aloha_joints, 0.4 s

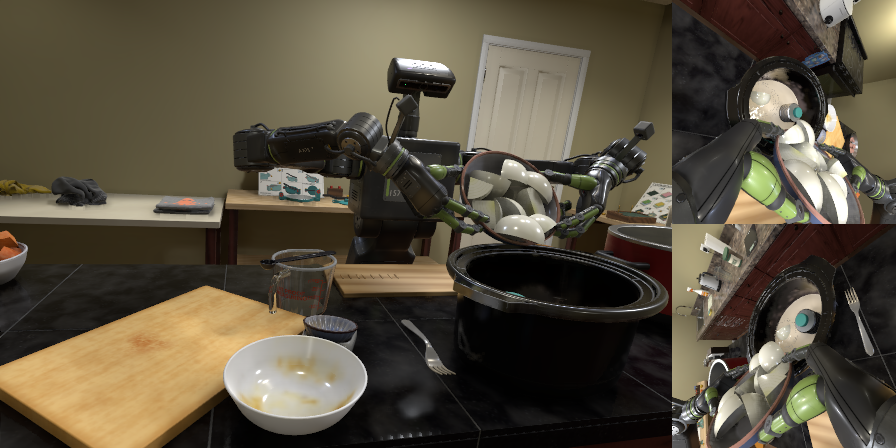R joints 95 50 -84 89 128 -51 84, 544 -78 233, -19 97 -13, 71 5 -70, 96, tips 16 -12 123, 24 99 126, 6 108 125, -10 40 66, -21 39 59. L joints 95 50 -84 89 127 -51 84, 546 84 230, -18 -97 -13, -70 4 71, 96, tips 15 15 121, 23 -107 124, 7 -106 125, -9 -40 66, -21 -39 60. Torso joints 472. Base. Camera 1193 -473 325, -95 23 -22, 21 97 8
[1.661, 0.873, -1.468, 1.560, 2.219, -0.896, 1.472, 1.00, 0.015, 0.015, 0.121, 0.023, -0.107, 0.124, 0.007, -0.106, 0.125, -0.009, -0.040, 0.066, -0.021, -0.039, 0.060, 1.660, 0.865, -1.464, 1.561, 2.227, -0.891, 1.464, 1.00, 0.016, -0.012, 0.123, 0.024, 0.099, 0.126, 0.006, 0.108, 0.125, -0.010, 0.040, 0.066, -0.021, 0.039, 0.059, 0.472, 0.000, 0.000, 0.000]

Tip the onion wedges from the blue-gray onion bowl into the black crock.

[1.700, 0.744, -1.469, 1.342, 2.327, -1.114, 1.586, 0.95, 0.019, 0.008, 0.122, 0.022, -0.102, 0.125, 0.011, -0.081, 0.126, -0.009, -0.040, 0.066, -0.021, -0.039, 0.060, 1.703, 0.736, -1.473, 1.339, 2.324, -1.112, 1.587, 0.89, 0.024, 0.007, 0.127, 0.021, 0.098, 0.127, 0.009, 0.095, 0.127, -0.010, 0.040, 0.065, -0.021, 0.039, 0.059, 0.472, 0.000, 0.000, 0.000]
